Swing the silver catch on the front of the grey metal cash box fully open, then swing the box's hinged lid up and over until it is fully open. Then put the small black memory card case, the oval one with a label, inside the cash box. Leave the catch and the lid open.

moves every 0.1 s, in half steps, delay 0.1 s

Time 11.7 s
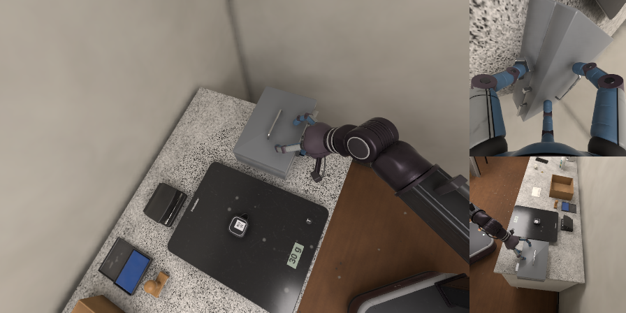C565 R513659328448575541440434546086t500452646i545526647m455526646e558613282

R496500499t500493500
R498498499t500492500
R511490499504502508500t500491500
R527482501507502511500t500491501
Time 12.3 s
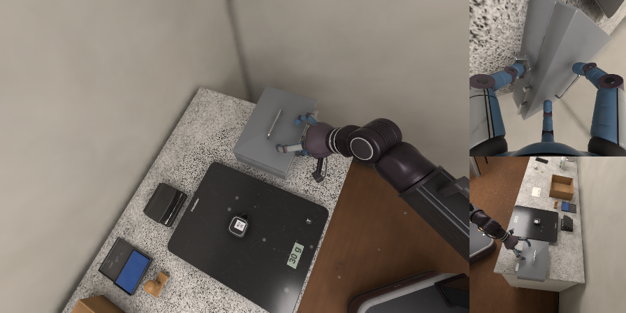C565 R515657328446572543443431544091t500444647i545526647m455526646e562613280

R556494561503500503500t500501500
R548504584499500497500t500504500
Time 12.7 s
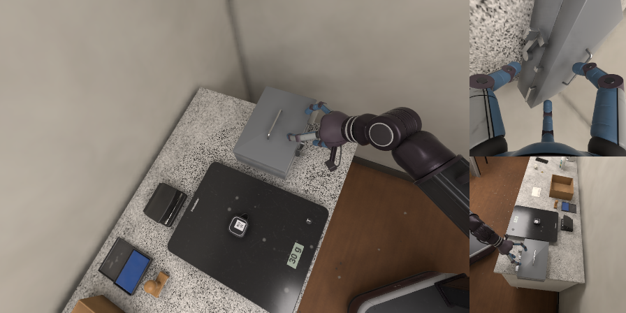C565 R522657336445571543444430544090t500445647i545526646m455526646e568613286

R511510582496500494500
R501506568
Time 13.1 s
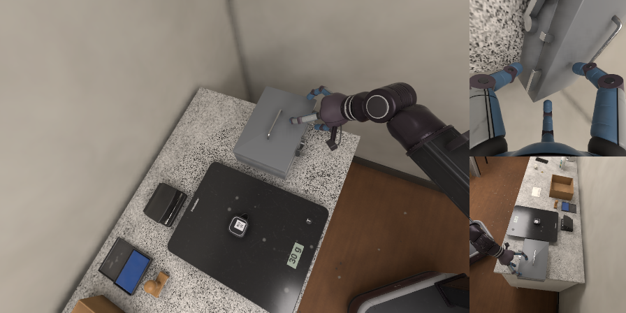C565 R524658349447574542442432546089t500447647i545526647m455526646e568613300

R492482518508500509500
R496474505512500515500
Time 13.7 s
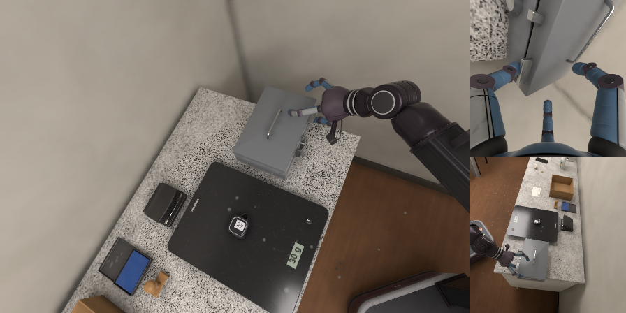C565 R523653352440565546449424540090t500445647i545526646m455526646e570613301

R504426493526496536500t500503500
R500418494528494537500t500504500
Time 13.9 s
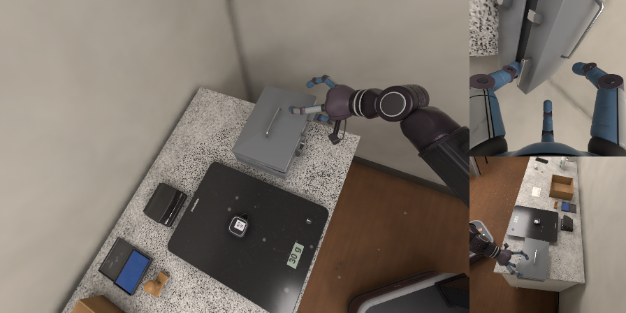C565 R523648351434557550455418534090t500445647i545526646m455526646e573613299

R494416498528494537500
R489416503526494536500
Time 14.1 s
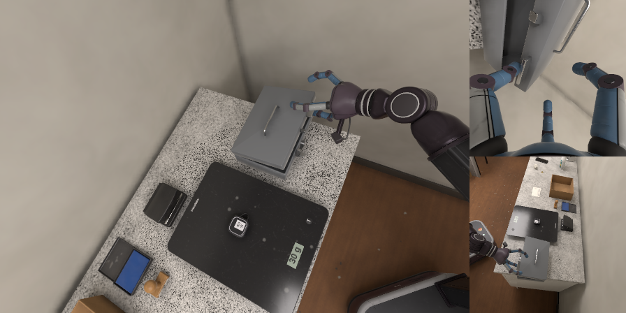C565 R523642351428546552463411528090t500446647i545526646m455526646e577613297

R481418506526492536500t500504499
R475418511524492535500
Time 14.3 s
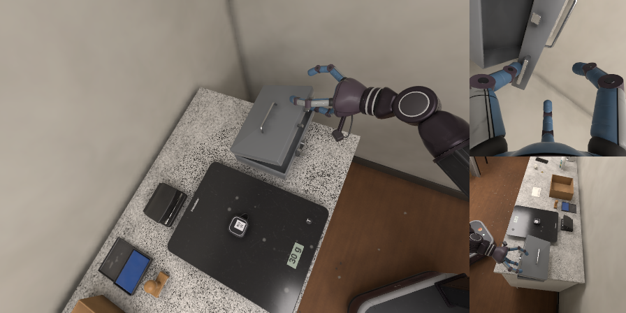C565 R522633351423533554473406519089t500446647i545526646m455526646e579613295

R467422516523490533500
R459426520521492532500t500503500
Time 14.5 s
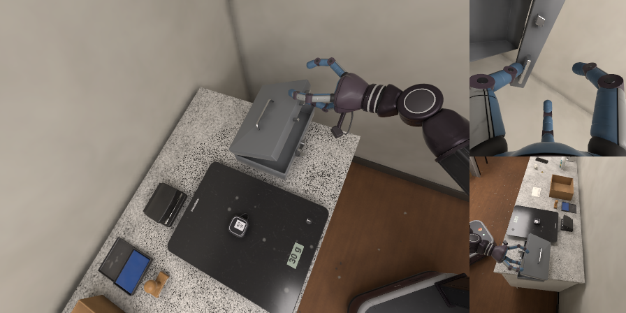C565 R520629352420526554479403514088t500448646i545526646m455526646e580613296

R452430524520492530500
R445434526518494527500
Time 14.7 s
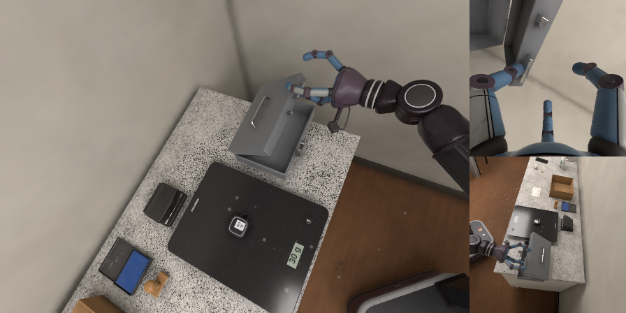C565 R517623353417517553486401509088t500449646i545526646m455526646e579613297

R437442530515494524500
R434448533514494522500
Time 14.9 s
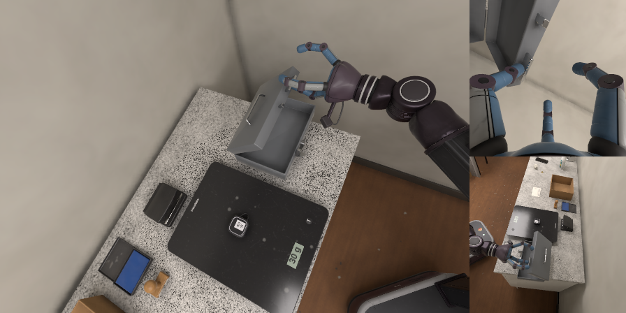C565 R513618355415508552493400504087t500449646i545526646m455526646e576613300

R432456534511494518500t500500501
R429464535509494516500
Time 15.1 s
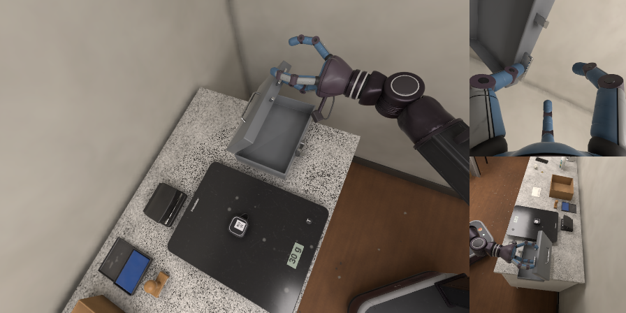C565 R508614358414502551498400501087t500449646i545526646m455526646e572613303

R427472537506494513500
R426478538505496510500
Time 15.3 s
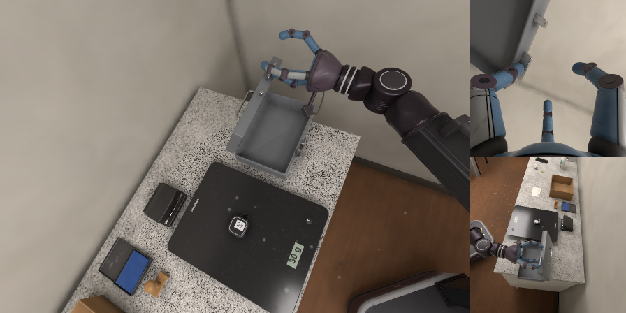C565 R502611361413497550502400498088t500449647i545526646m455526646e568613307

R428486537502496507500t500499500
R434492535503496505500
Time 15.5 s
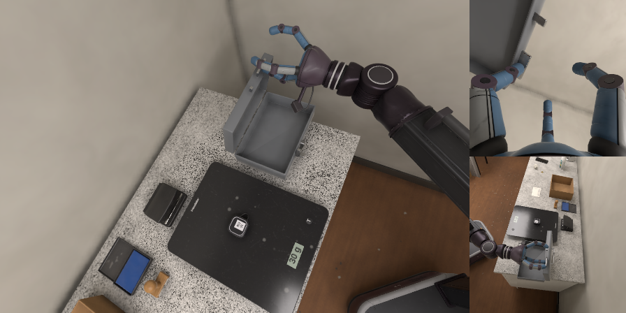C565 R495609364413494548505400497088t500449647i545526646m455526646e560613312

R454496525
hold
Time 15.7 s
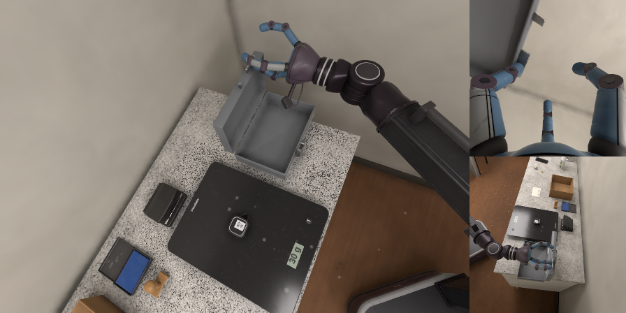C565 R491609367412493547506400497088t500448647i545526646m455526646e556613315

hold
R498498499
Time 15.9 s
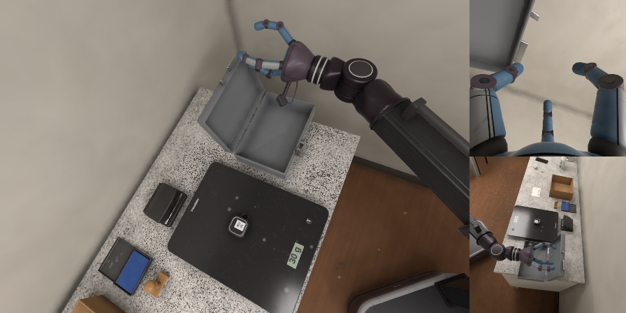C565 R490609367412493547506400497088t500448647i545526646m455526646e556613316

hold
hold
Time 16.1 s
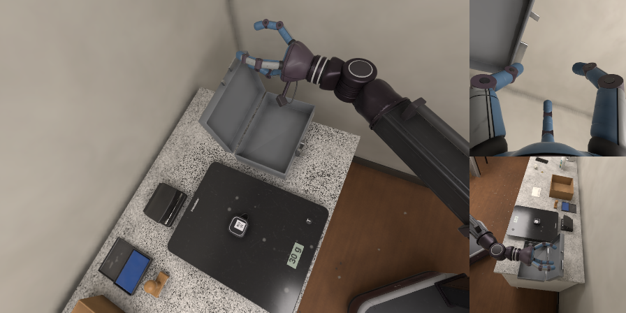C565 R489609367412493547507400496088t500448647i545526646m455526646e555613316

R516506489497500495500
R534514475496500492500
R548526451492500487500
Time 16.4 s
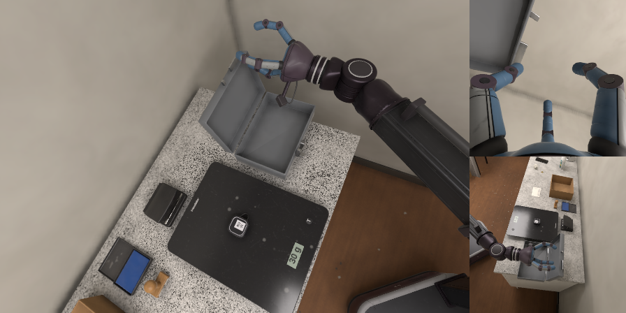C565 R490609367412493547506400497088t500448647i545526646m455526646e556613316

R550538426488500485500
R535548402480498483500
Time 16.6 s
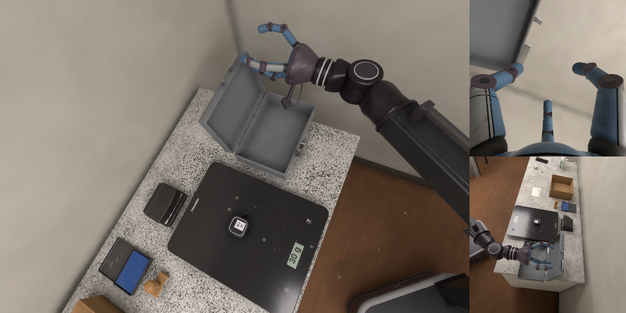C565 R493610365412496547503400498088t500448647i545526646m455526646e559613313

R517556386472498484500i499500500m501499500
R495558376464496488500t500504500i494497500m506497500
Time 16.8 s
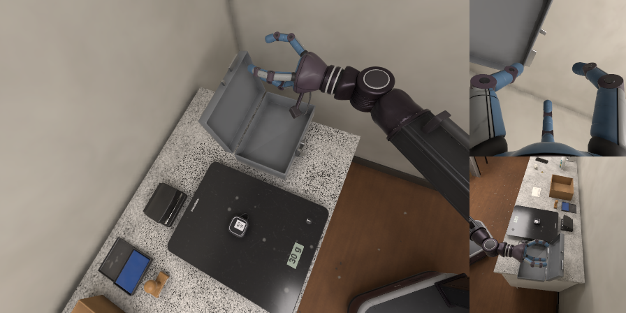C565 R497614358412502547499400502088t500448647i545526646m455526646e562613307

R481558373456498492500t500501499i498499500m502499500
R468556375453498495500t500503499i496497500m504498500
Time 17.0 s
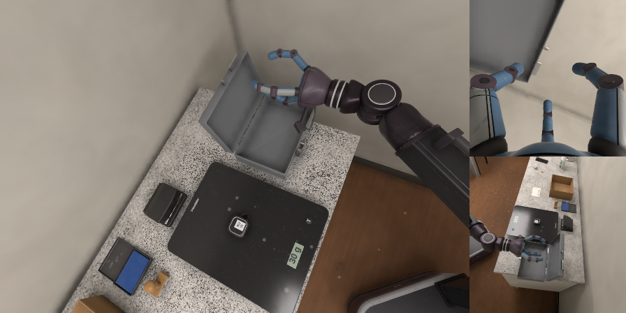C565 R497618349412509546495401511086t500449647i544526646m456525646e563613298

R463554378451502496500t500500499i501500500m499500500
R460552379451504496500t500500501
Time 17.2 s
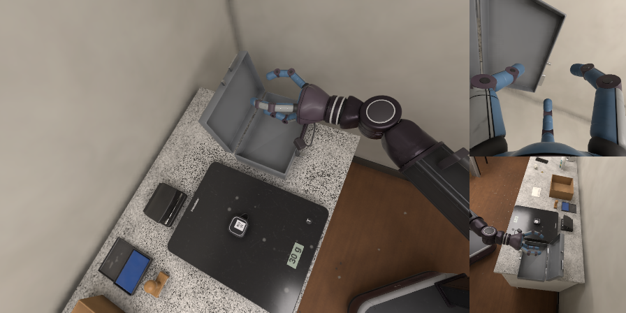C565 R495623339412516544494403523082t500450646i542524647m458524647e562613290

R460550381449506495500i501501500m499500500
R459548377449508495500
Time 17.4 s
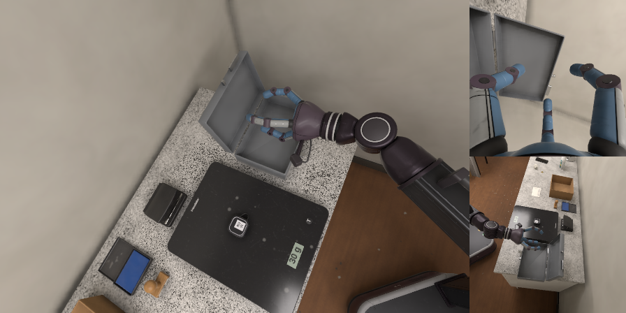C565 R492627330412522542493407535082t500451646i542524647m458524647e560613283

R462548375449510494500t500501500i499500500m501500500
R462546373451514494500
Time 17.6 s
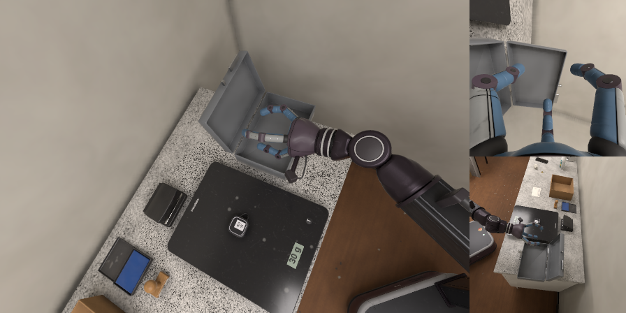C565 R488632318413530540493414550082t500450647i543524647m457524647e555613271

R462546373451516494500t500502499
R462544373453520495500t500504500i495497500m505497500
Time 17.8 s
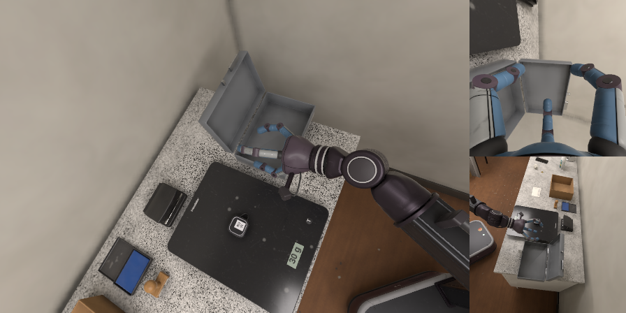C565 R486634311415535539493419558082t500451647i542524647m458524647e554613267

R462544375453520497500t500501500i499499500m501499500
R461540377454524497500
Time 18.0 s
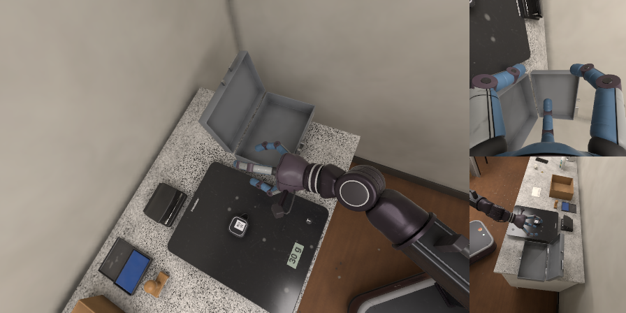C565 R483638301417541538495427568079t500452647i541524647m459524647e551613259

R460538379456524498500t500500499i501500500m499500500
R460536385458526499500t500501500
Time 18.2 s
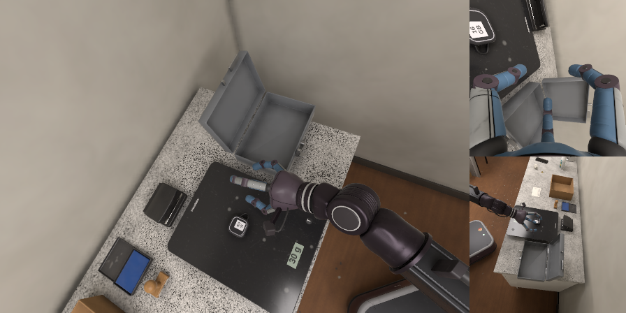C565 R480642289420547538500438579077t500453647i540523647m460523647e546613247

R462532394460526499500
R468526413468522500500
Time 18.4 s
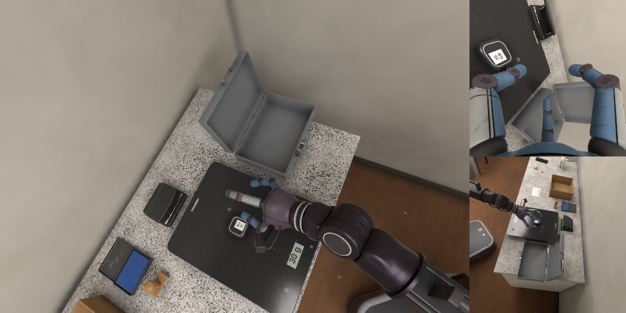C565 R477644282423551537504445583077t500453646i541523647m459523647e544613243

R475520435477518501500
R486512461485510499500t500499500
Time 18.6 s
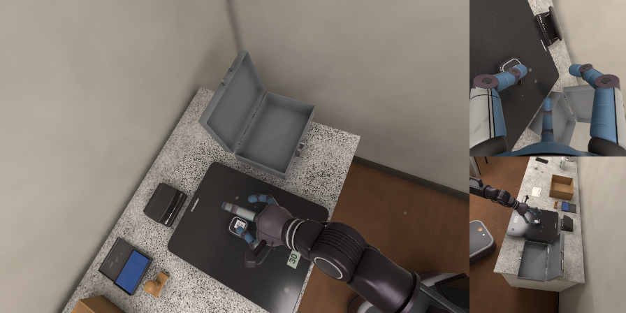C565 R474647273426555537511455588077t500454647i541523647m459523647e539613234

hold
hold
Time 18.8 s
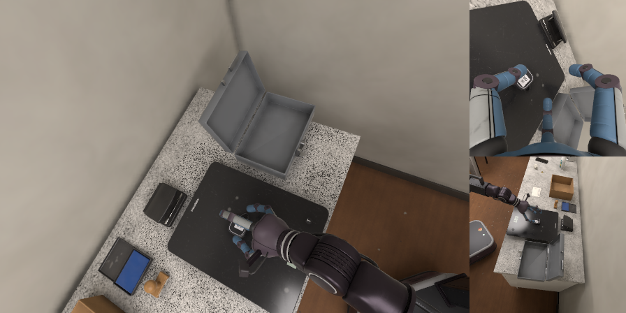C565 R473648271427557538513457590077t500454647i541523647m459523647e538613233

hold
hold
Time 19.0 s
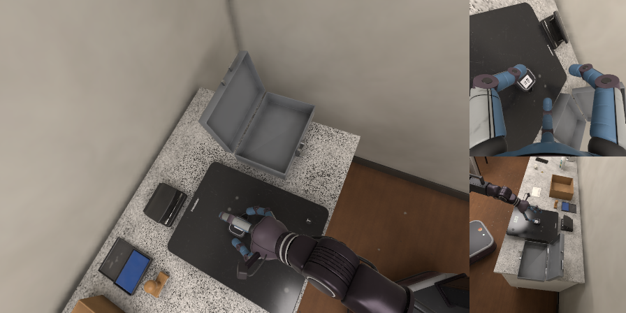C565 R473648270427557537514459590077t500453647i541523647m459523647e538613232

hold
R500510500e500510500
R500522500e500524500
R500534500e500536500
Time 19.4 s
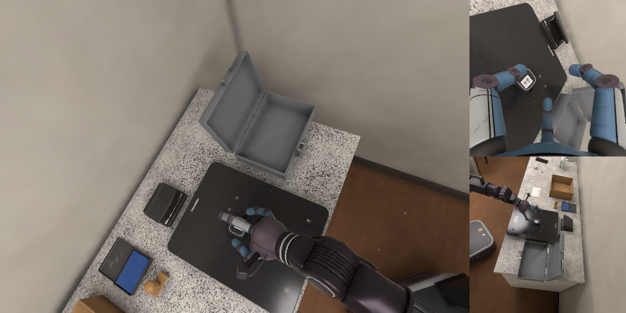C565 R473648270427557537513459590077t500453647i541523647m459523647e538613232

R500534500e501536498
Re501524498
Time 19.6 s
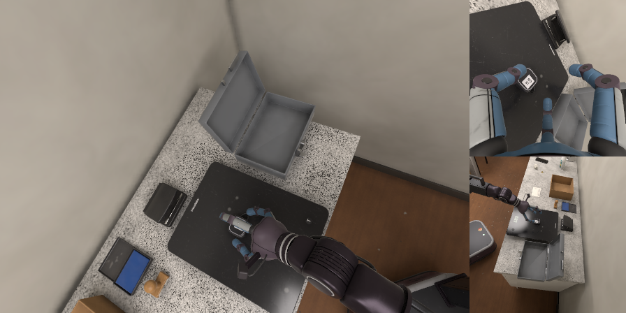C565 R473650270427557537513459590077t500453647i541523647m459523647e538615232

hold
hold
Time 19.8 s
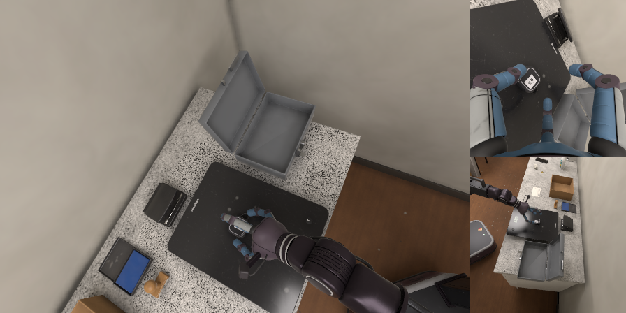C565 R473653270427557537513459590077t500453647i541523647m459523647e538618232

hold
R489516501494502492500
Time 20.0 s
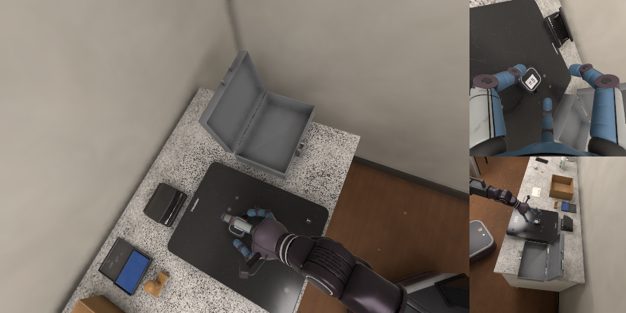C565 R473653270427557537513459590077t500453647i541523647m459523647e538618232

R478532503491502482500
R471544505487502477500
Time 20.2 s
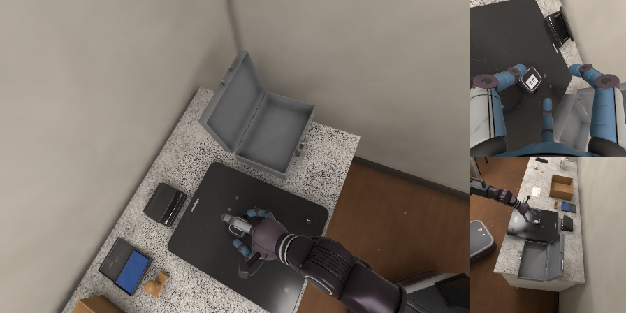C565 R473654270428559537513459590077t500453647i541523647m459523647e538618232

R472548508485502474500
R480544508487502475500
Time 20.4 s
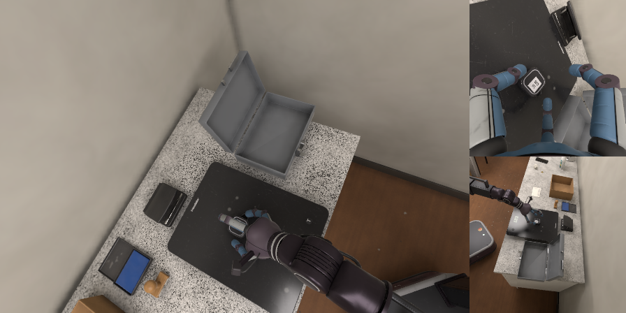C565 R470658270432565535511462592077t500453647i541523647m459523647e533618234

R487536508489500477500
R492526506
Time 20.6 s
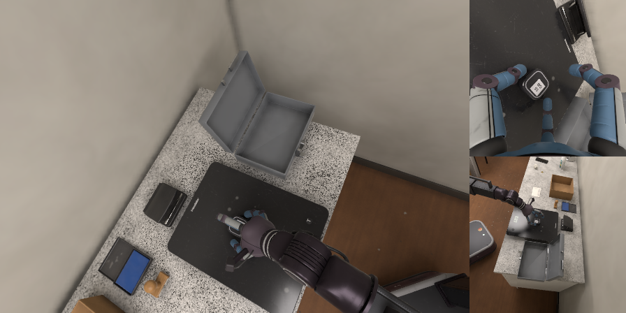C565 R469661271437570533509464593077t500453647i541523647m459523647e529618236

hold
hold
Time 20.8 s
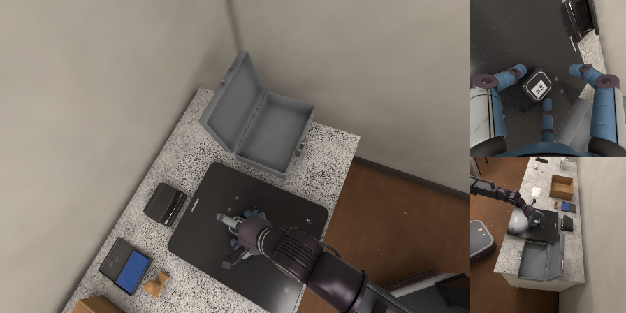C565 R468663271440573531507466594077t500453647i541523647m459523647e526618237

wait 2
Rt500503500i497499500m503499500
Rt500505500i495498500m505498500
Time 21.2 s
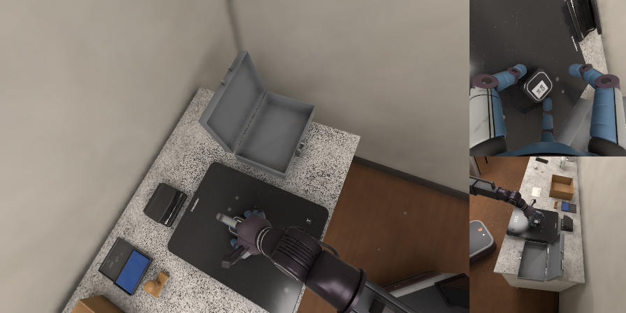C565 R468664271440574531507466594077t500453647i541523647m459523647e525618238

Rt500505500
Rt500505500i496498500m504498500
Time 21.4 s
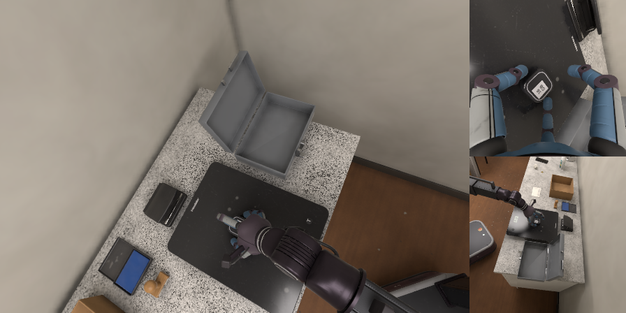C565 R468664271440574531507466594071t500456647i538522647m462522647e525618238

Rt500505500i496497500m504497500
Rt500505500i496497500m504497500
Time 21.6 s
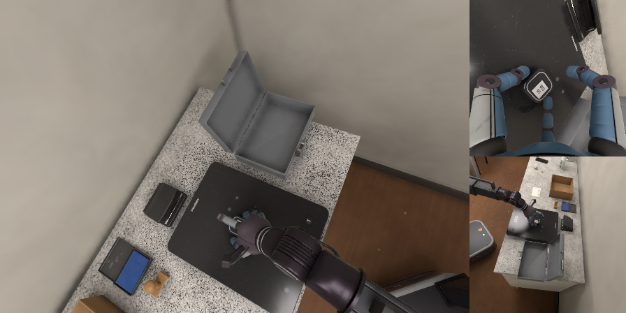C565 R468664271440574531507466594066t500459647i536521647m464521647e525618238

Rt500505500i496497500m504497500
Rt500506500i496498500m504498500
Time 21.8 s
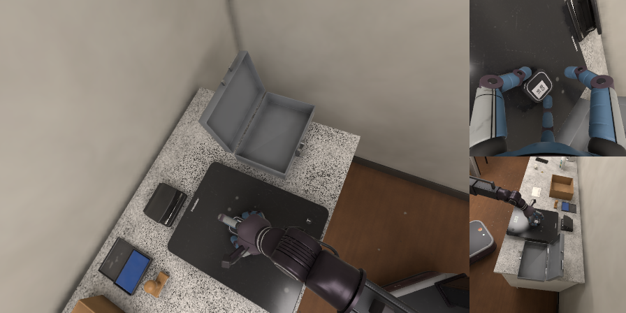C565 R468664271440574531507466594060t500462647i533519647m467519647e525618238

Rt500505500i495498500m505498500
Rt500501500i495498500m501500500
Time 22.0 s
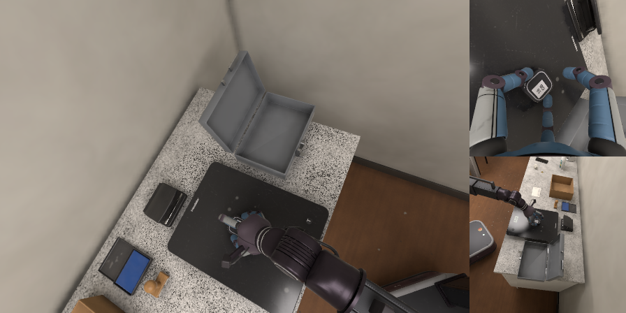C565 R468664271440574531507466594055t500465647i531518647m468518647e525618238

Ri496497500
Ri496497500
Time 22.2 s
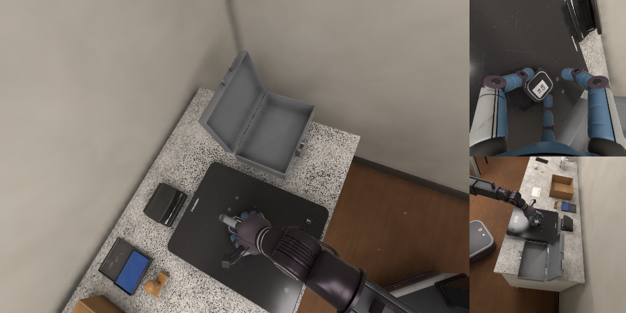C565 R468664271440574531507466594053t500465647i528517647m469519647e525618238

Ri496497500m500499500
R500502500i496498500
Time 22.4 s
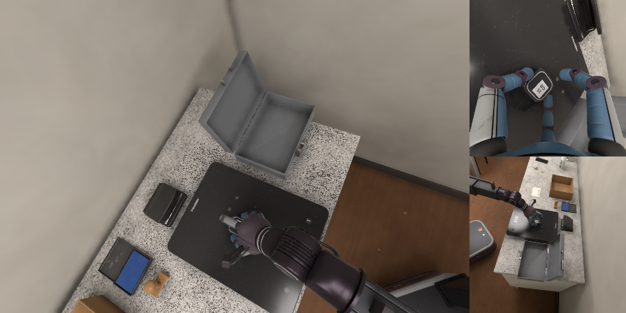C565 R468664271440574531507466594052t500465647i526515647m469519647e525618238

R500502500499500497500i496498500
Ri496498500
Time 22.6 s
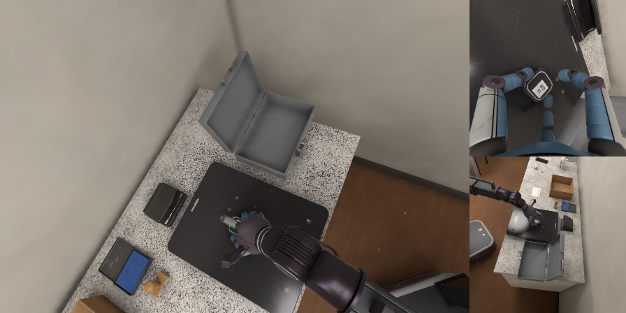C565 R468664271440574531507466594050t500465647i524514647m468519647e525618238

R500502500i496498500
Ri496498500
